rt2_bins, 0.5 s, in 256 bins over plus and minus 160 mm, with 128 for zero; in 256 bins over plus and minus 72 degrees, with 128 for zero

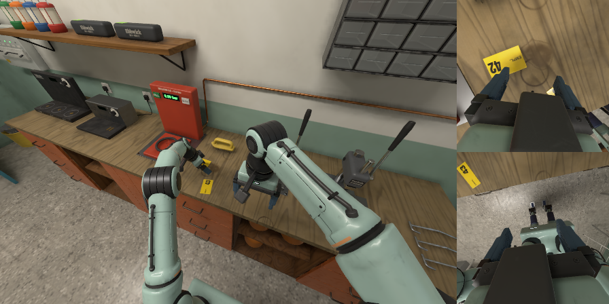R 292 56 313, 0 0 -100, 0 -100 0, 94. L 535 384 50, 36 -22 -91, -53 -85 -1, 94. Camera 31 31 746, 66 27 -70, 38 -93 0

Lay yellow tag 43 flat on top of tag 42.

0 128 128 128 128 128 128 0 78 94 120 128 128 74 0
